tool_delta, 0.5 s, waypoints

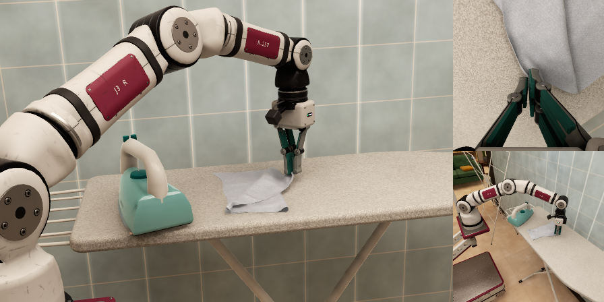R 133 387 1203, 1 100 0, -75 0 66, 1. Camera 1302, -1 28 96, 100 5 0

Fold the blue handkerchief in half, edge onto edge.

R536578437500500459502
